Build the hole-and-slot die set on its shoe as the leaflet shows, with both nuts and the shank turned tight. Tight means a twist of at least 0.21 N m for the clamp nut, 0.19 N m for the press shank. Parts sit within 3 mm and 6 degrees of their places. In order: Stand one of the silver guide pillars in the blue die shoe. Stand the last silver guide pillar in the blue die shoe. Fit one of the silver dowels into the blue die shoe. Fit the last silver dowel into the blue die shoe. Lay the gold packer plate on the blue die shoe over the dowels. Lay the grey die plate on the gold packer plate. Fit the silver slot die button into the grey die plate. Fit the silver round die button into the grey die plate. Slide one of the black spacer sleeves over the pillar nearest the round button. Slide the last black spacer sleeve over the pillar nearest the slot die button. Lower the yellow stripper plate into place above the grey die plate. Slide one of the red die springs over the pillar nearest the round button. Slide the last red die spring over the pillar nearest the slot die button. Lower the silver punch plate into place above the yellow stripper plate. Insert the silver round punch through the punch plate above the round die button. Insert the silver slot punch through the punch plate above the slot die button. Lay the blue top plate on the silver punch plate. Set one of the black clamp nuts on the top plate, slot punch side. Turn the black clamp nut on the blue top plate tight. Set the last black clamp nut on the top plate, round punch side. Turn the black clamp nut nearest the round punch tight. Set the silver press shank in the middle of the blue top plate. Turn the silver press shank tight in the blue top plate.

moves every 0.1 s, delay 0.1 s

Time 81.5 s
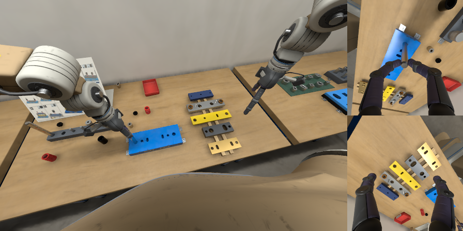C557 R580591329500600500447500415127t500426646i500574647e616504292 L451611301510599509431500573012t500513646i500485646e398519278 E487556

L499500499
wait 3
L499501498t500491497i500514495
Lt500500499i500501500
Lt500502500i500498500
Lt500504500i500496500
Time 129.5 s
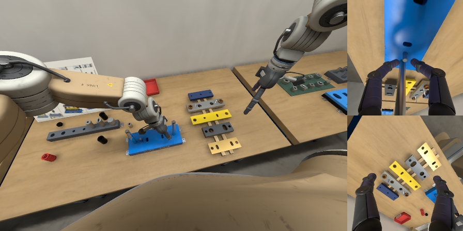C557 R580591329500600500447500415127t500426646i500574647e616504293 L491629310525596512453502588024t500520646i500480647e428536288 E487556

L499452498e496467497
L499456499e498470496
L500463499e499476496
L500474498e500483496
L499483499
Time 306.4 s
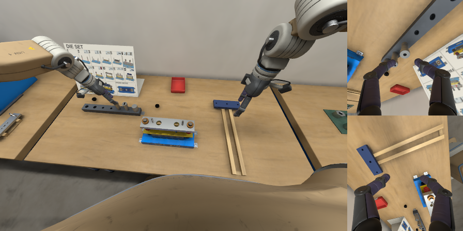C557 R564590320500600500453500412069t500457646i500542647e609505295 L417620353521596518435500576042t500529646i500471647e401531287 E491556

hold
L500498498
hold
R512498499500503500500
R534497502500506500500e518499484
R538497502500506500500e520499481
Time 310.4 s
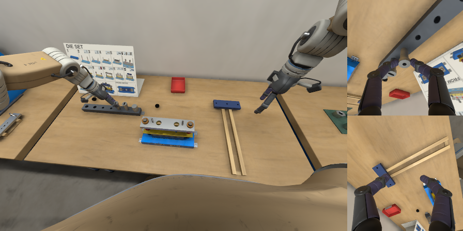C557 R587590323500600500442500419069t500457646i500542647e622508284 L416627353521596518435500576022t500518646i500479646e402537288 E491556

hold
Lt500489496i500519493
Lt500493498i500513496
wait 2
Li500512496
L500495498
L500487498
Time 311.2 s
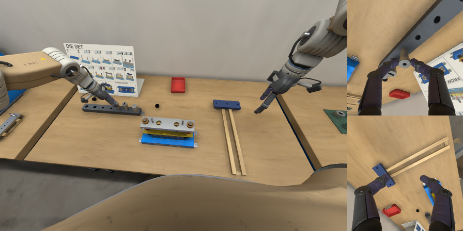C557 R587590323500600500442500419069t500457646i500542647e622508284 L416627353521596518435500576023t500519646i500479647e402537288 E491556

L500478498
L500471497t500491497i500514496
L504462494500501500500
L511453491500502500500t500489496i500516494
L522454484499503500500t500488495i500519493
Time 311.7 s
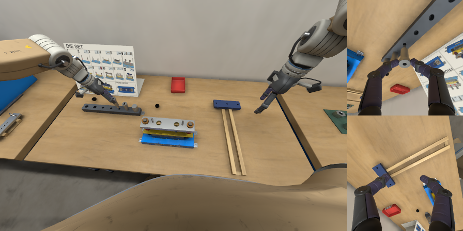C557 R587590323500600500442500419069t500457646i500542647e622508284 L417616353521596518436499577023t500519646i500479647e399529286 E491556

L534461477499504499500t500486495i500521492
L541471472499505499500t500485494i500523491
L545476470499505500500t500483493i500525489
L546478470499505500500
L547479470499505499500
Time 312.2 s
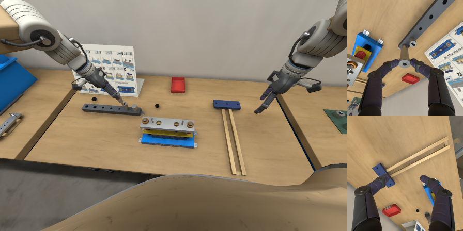C557 R587590323500600500442500419069t500457646i500542647e622508284 L434598342522596517441499581022t500518646i500480647e396516282 E491556

L546479469499506499500
L547479468499506500500
L546479470500506500500
L546479470499505499500
L547480469499505499500
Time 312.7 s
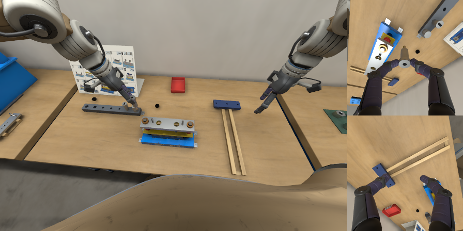C557 R587590323500600500442500419069t500457646i500542647e622508284 L458588328523596514449499586022t500518646i500480646e402509282 E491556

L547482469499506500500
L540493473500505500500
L531510479500504499500
L519521486
L508520493
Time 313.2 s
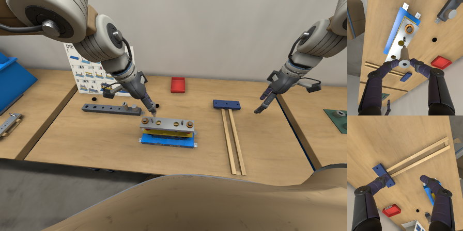C556 R586590323500600500442500419069t500457646i500542647e621508285 L480584314524596512457499590022t500518646i500480646e413506285 E491556

L501512497
L499504498500501500500
hold
hold
hold
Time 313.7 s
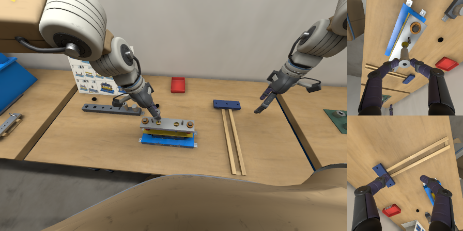C557 R586590323500600500442500419069t500457646i500542647e622508284 L482590313524596511458500591022t500518646i500480646e416509287 E491556

hold
hold
L498498499
hold
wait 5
L499502499
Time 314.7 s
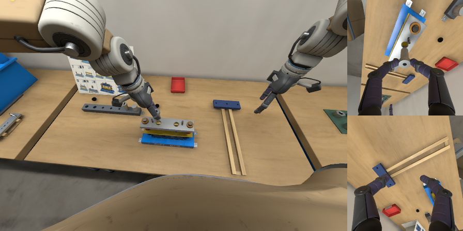C557 R586590323500600500442500419069t500457646i500542647e622508285 L482590313525596511458500591022t500518646i500480646e415509287 E491556

L498505499
L498506499
L498505499
L499504499
L499503498
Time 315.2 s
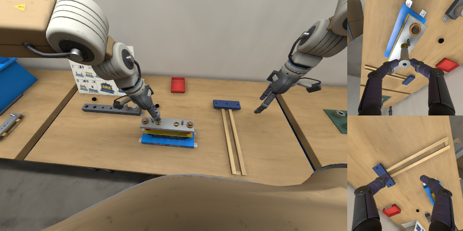C557 R586590323500600500442500419069t500457646i500542647e622508285 L482593313525596511458500591022t500518646i500480646e415511288 E491556

L499501498
hold
hold
L499505499
L499512499
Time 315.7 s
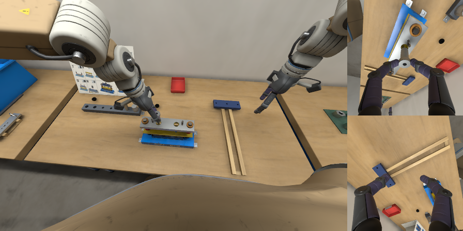C557 R586590323500600500442500419069t500457646i500542647e622508285 L482594313525596511458500591022t500518646i500480646e415512288 E491556

L499518499
L499521498
L499522498
L499519498
L499514498
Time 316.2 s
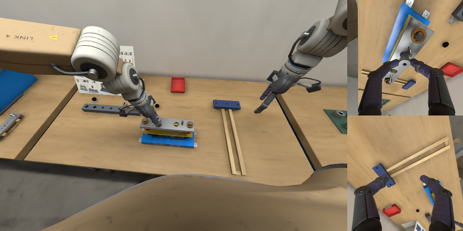C557 R586590323500600500442500419069t500457646i500542647e622508284 L482605313524596511458500591022t500518646i500480646e416519290 E491556

L499509499
hold
hold
hold
L499501499t500488495i500519493
Lt500496498i500507498
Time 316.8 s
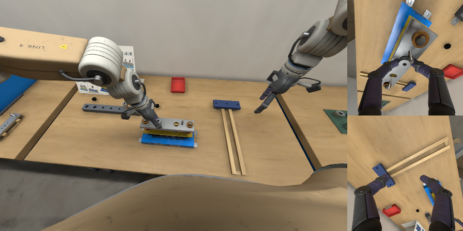C556 R586590323500600500442500419069t500457646i500542647e622508285 L482609313525596511458500591022t500518646i500480646e416522291 E491556

Lt500501500i500499500
Lt500503500i500497500
Lt500505500i500495500
Lt500510500i500491500
L499500498t500511501i500491501
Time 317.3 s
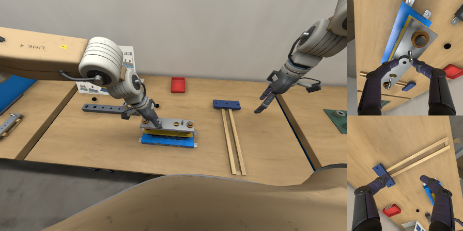C556 R586590323500600500442500419069t500457646i500542647e622508285 L482609313525596511458500591028t500522645i500477646e416522291 E491556

Lt500509501i500491501
Lt500506501i500493501
Lt500502500i500497501
Lt500493499i500507499
Lt500486497i500516496
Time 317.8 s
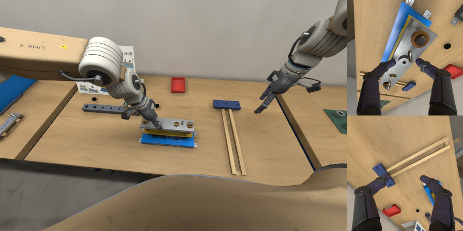C557 R586590323500600500442500419069t500457646i500542647e622508285 L482609313525596511458500591044t500532646i500471646e416522291 E491556

Lt500482495i500524492
Lt500500501i500495502
Lt500501500i500492502
L499498498t500502500i500489502
L499491498t500502500i500490502
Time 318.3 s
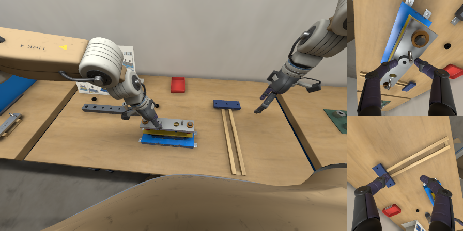C557 R586590323500600500442500419069t500457646i500542647e622508284 L482609313525596511458500591037t500529646i500475645e416522291 E491556

L498481499i500491502
L492467504i500499500e493477493
L483461511500500499500i500503500
L470472521501500498500i500504499
L459490528501500497500
